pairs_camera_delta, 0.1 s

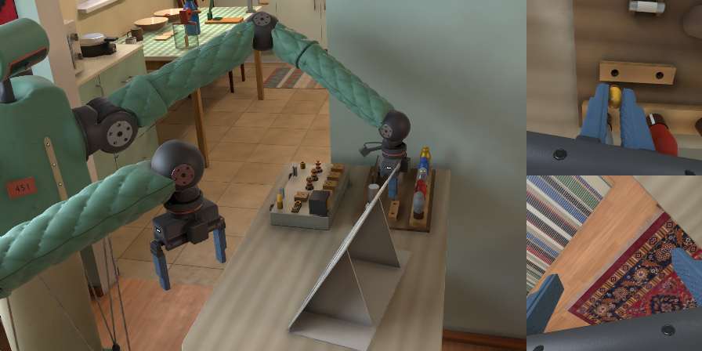R -127 170 1135, 7 89 44, 78 -33 53, 110. L 381 50 1824, 8 89 44, 44 -43 79, 13. Base. Camera 972, -8 -89 -44

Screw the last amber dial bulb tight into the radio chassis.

R: position x=+1 y=+1 z=+0 rotation rx=-0.1 ry=+0.0 rz=+0.1 | L: position x=+0 y=-3 z=-2 rotation rx=+0.0 ry=-0.1 rz=+0.2 grip=-4 | base forward=+0 left=+0 turn_left=+0.0
